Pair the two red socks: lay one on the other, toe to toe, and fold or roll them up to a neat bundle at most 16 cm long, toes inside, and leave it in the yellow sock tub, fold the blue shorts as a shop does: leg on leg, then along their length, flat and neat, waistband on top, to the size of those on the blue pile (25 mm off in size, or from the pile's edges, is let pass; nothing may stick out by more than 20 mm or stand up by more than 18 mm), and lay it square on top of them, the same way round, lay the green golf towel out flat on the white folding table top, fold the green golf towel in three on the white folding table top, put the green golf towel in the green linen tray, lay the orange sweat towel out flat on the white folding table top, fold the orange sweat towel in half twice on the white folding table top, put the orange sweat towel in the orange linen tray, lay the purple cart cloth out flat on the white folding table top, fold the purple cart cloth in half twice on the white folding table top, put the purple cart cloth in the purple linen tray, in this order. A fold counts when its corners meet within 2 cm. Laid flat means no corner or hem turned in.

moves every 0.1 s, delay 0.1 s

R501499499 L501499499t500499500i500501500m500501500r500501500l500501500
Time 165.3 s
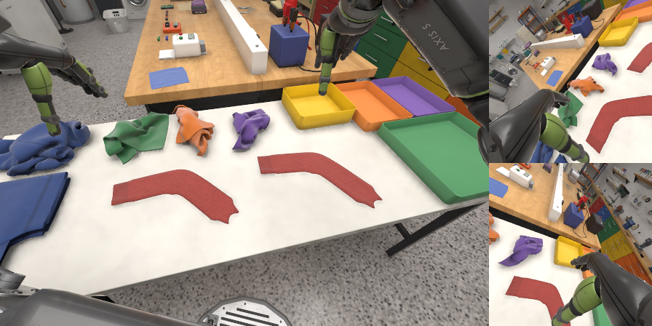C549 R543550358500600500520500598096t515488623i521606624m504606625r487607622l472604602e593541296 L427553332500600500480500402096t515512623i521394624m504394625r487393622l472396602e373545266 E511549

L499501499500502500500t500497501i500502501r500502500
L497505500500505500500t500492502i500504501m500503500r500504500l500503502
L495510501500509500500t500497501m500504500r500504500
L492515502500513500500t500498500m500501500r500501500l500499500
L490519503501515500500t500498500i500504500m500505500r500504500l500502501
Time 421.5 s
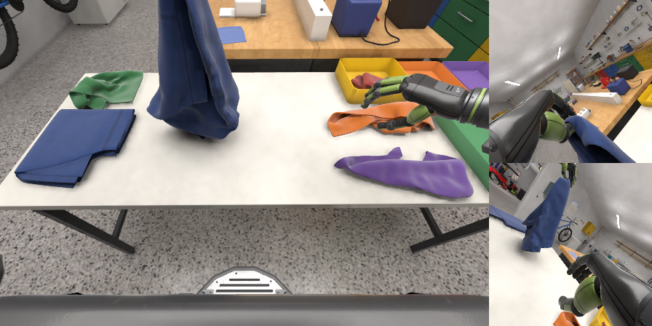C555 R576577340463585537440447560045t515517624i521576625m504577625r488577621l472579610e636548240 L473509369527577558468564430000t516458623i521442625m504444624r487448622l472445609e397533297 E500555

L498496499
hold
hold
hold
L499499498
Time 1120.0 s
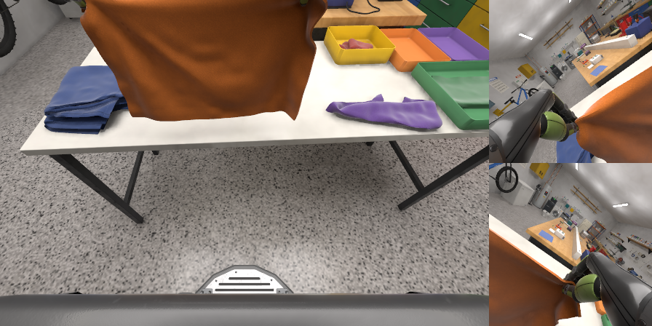C555 R531532372499593537497463593000t516538626i523551626m503549625r488547622l473549609e599513296 L427532369499593538504538407000t515463625i521450625m504452625r487453621l472451609e383540283 E500555

R506500491 L506500491
R513502484499500500500 L512502484499500500500
R519506478498500500500 L518505479497500500500
R521510475497501500500 L522509476497500500500
R520514476496501500500 L521513476496501500500
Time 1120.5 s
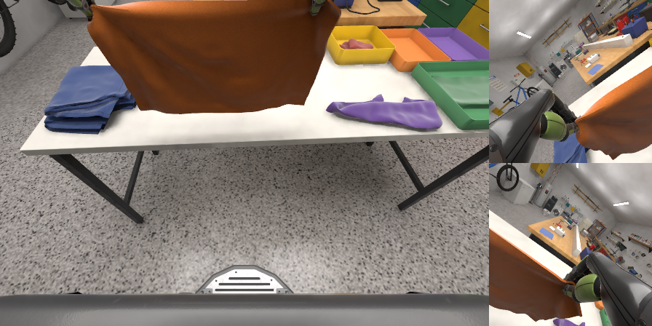C555 R536534365499593536497464593000t516538626i523551626m503549625r488547622l473549609e605515293 L432534362499593535504536407000t515463625i521450625m504452625r487453621l472451609e383540283 E500555

R517517478495500500500 L517517477495501500500
R511520482494500500500 L510519482495500500500
R506523487494500500500e507506495 L505522488494500500500
R502527491494500500500e504506499 L502527491494500500500
R500531493494500500500e502508502 L500532493494500500500
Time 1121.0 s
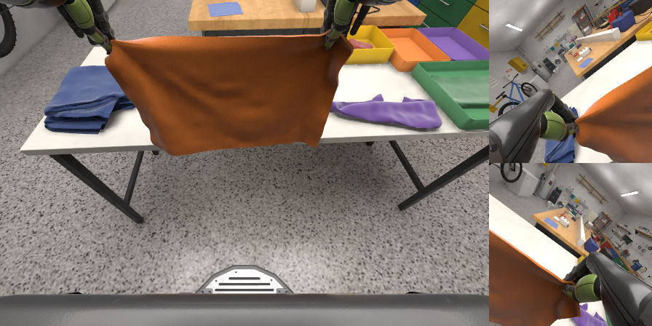C555 R542546356499596527497473596000t516538626i523551626m503549625r488547622l473549609e613519287 L439545353499596527503527404000t515463625i521450625m504452625r487453621l472451609e382542282 E500555

R499535494493500499500 L500535494493500499500
R500537495493500500500 L501536495493500499500
R500538497493500500500 L501536497493500500500
R501536499494500500500 L501536498494500500500
R501535500494500500500 L500535499494500500500e498507496
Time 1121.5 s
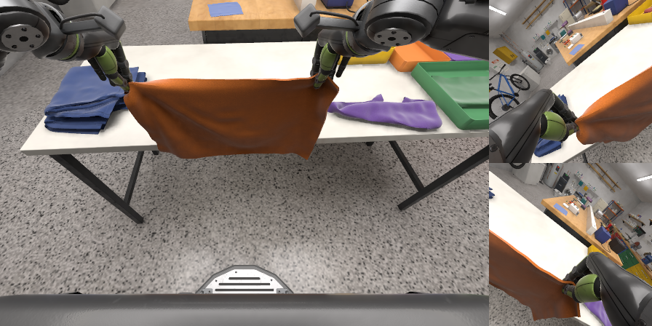C555 R542566353499599514497486599000t516538626i523551626m503549625r488547622l473549609e614526290 L439566350500599514504515401000t515463625i521450625m504452625r487453621l472451609e380549279 E500555

R501535500494500500500 L499535500494500500500
R500534500495500500500 L499534500495500500500
R500534500495500500500 L500535500495500500500
R500529499496500500500e497509505 L500530500496500500500
R501525499497500500500 L500524500496500500500
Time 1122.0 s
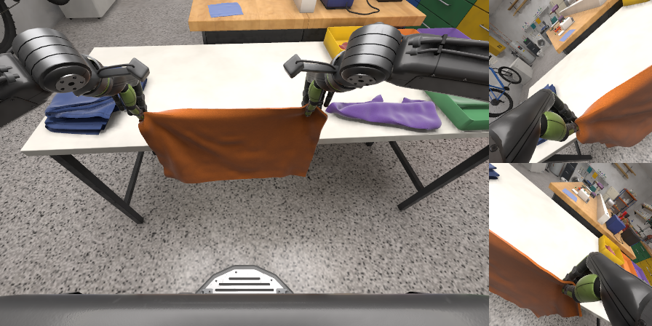C555 R542586353499600504497496600000t516538626i523551626m503549625r488547622l473549609e613534293 L439586350500600504504504400000t515463625i521450625m504452625r487453621l472451609e380555278 E500555

R501517499497500500500 L500517500497500500500
R501511499 L501511500
R500505499 L501505499
hold
L500498499
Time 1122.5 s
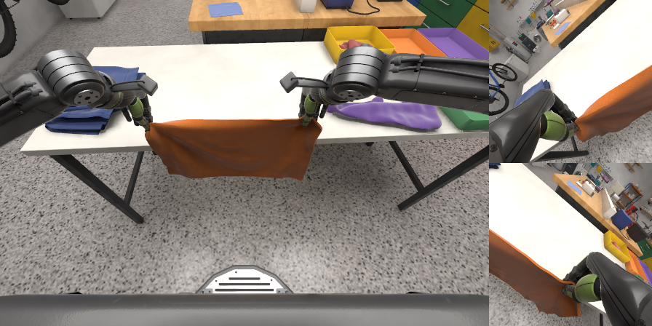C555 R542594353500600500497500600000t516538626i523551626m503549625r488547622l473549609e612537294 L439594350500600500503500400000t515463625i521450626m504452625r487453621l472451609e380558278 E500555

hold
hold
hold
R500498500
hold
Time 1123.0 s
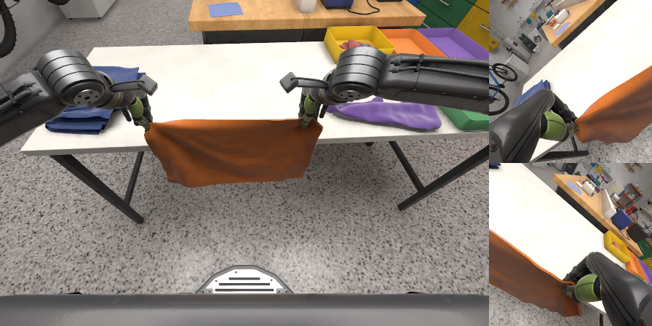C555 R542594353500600500497500600000t516538626i523551626m503549625r488547622l473549609e612537294 L439594350500600501503501400000t515463625i521450626m504452625r487453621l472451609e380558278 E500555

hold
hold
hold
hold
hold
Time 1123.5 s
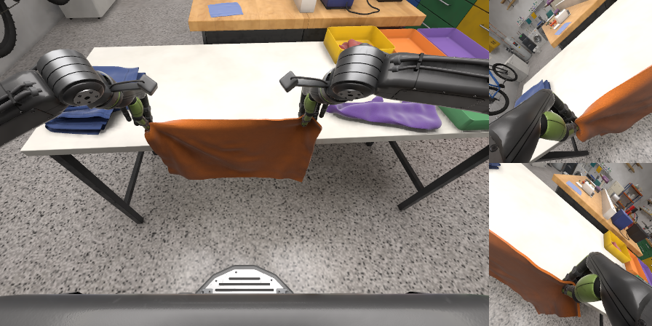C555 R542593353500600500497500600000t516538626i523551626m503549625r488547622l473549609e612537294 L439594350500600501503501400000t515463625i521450626m504452625r487453621l472451609e380558278 E500555

hold
hold
hold
hold
hold
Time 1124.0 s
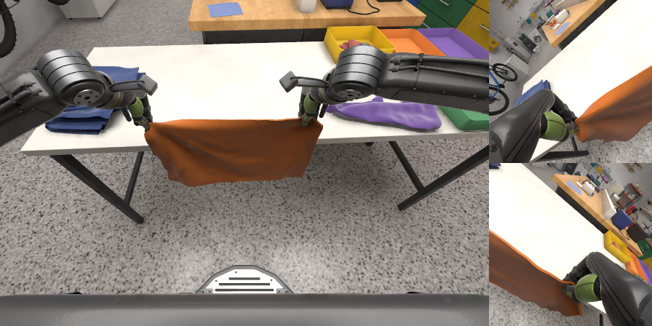C555 R542593353500600500497500600000t516538626i523551626m503549625r488547622l473549609e612537294 L439594350500600501503501400000t515463625i521450626m504452625r487453621l472451609e380558278 E500555

L500499499
hold
hold
hold
hold
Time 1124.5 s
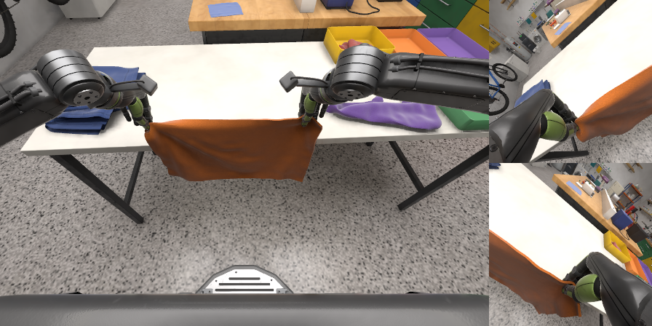C555 R542593353500600500497500600000t516538626i523551626m503549625r488547622l473549609e612537294 L439594350500600501503501400000t515463625i521450625m504452625r487453621l472451609e380558278 E500555

hold
hold
hold
hold
hold
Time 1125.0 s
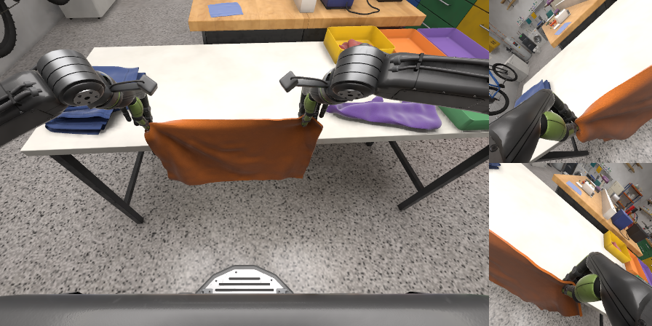C555 R542593353500600500497500600000t516538626i523551626m503549625r488547622l473549609e612537294 L439594350500600501503501400000t515463625i521450626m504452625r487453621l472451609e380558278 E500555

hold
hold
hold
hold
hold
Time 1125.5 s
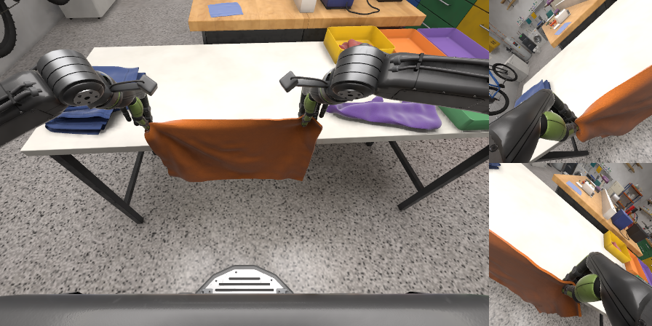C555 R542593353500600500497500600000t516538626i523551626m503549625r488547622l473549609e612537294 L439594350500600501503501400000t515463625i521450626m504452625r487453621l472451609e380558278 E500555

B504500500
B511500500
B521501500
L501501502499500500500 B530501500
L500501503 B538501500
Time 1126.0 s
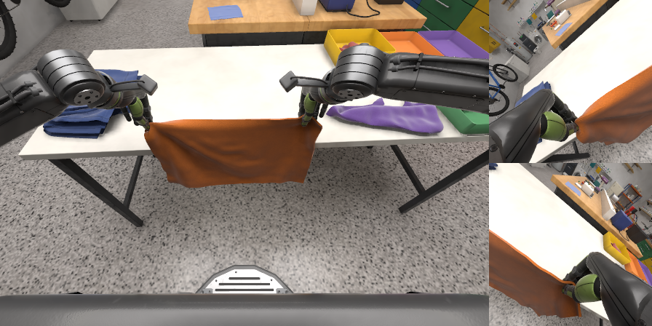C554 R542593354500600501497499600000t516538626i523551626m503549625r488547622l473549609e612537294 L439593351500600501504501400000t515463625i521450625m504452625r487453621l472451609e380558278 E500555

B545502500
B551502500
B554502500
B557502500
B558502500
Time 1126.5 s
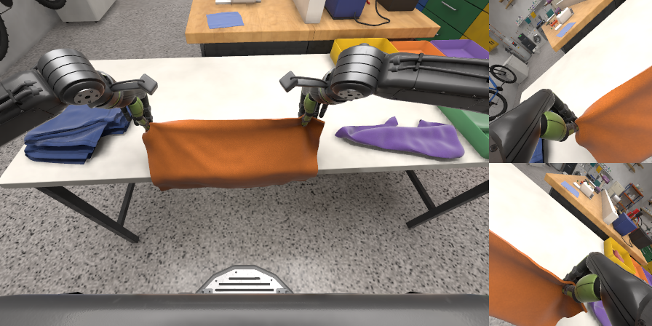C555 R542593354500600500497500600000t516538626i523551626m503549625r488547622l473549609e612537291 L439594351500600500504500400000t515463625i521450625m504452625r487453621l472451609e380558275 E500555

B557502500
B554502500
B550502500
R500498498500500500500 B544502500
B538501500
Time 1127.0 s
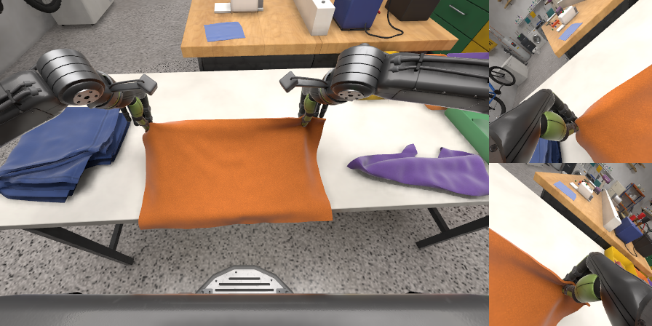C555 R542594353500600500497500600000t516538626i523551626m503549625r488547622l473549609e612537291 L439594350500600500503500400000t515463625i521450626m504452625r487453621l472451609e380557275 E500555

R501498498 B530501500
B521501501
B511501500
R500498497
hold
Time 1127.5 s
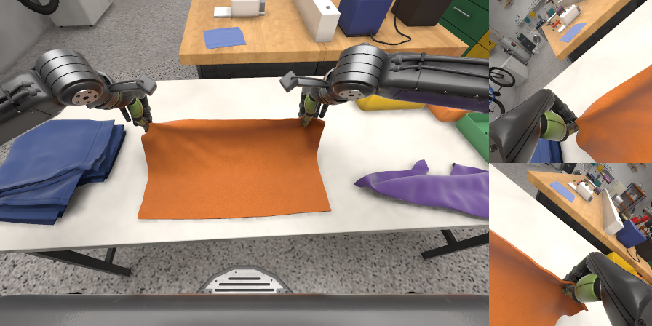C555 R542593352500600500497500600000t516538626i523551626m503549625r488547622l473549609e612537293 L439594349500600500503500400000t515463625i521450626m504452625r487453621l472451609e380557276 E500555

hold
hold
hold
hold
hold
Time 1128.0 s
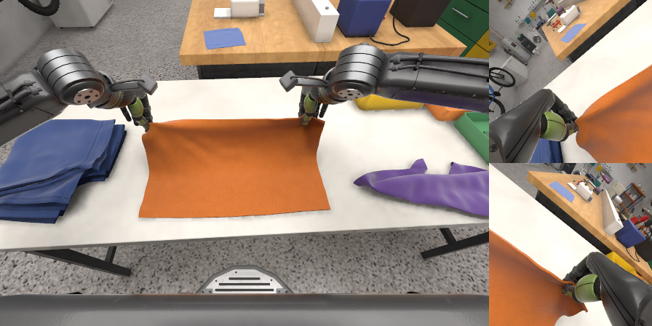C555 R542594354500600500497500600000t516538626i523551626m503549625r488547622l473549609e612537294 L439594350500600500504500400000t515463625i521450626m504452625r487453621l472451609e380557278 E500555

hold
hold
hold
hold
R500502503 L500501502
R500504506499500500500 L500504505499500500500
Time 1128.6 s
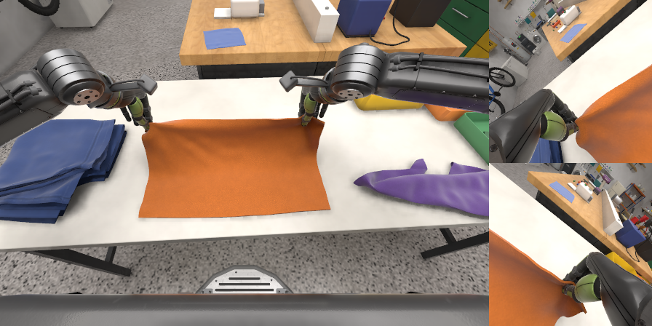C555 R542593353500600500497500600000t516538626i523551626m503549625r488547622l473549609e612537294 L439594350500600500504500400000t515463625i521450626m504452625r487453621l472451609e380558278 E500555

R500507510 L500508508
R500510513498500500500 L500510511499501500500
R500512514498500500500 L500511512498500500500
R500513514498500500500 L500513513498500500500
R501514514498500500500 L500514513498500500500
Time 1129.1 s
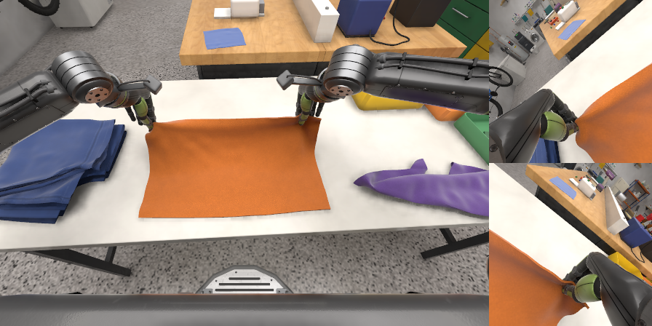C555 R542598359500600497497503600000t516538626i523551626m503549625r488547622l473549609e609539297 L438598355500600497503497400000t515463625i521450626m504452625r487453621l472451609e382560281 E500555

R500514514498500500500 L500514512498500500500
R500515513497500500500 L500514512497500500500
R500515513497500500500 L500515513497500500500
R500516512497500500500 L500515512497500500500
R500517511497500500500e489505508 L500516511497500500500
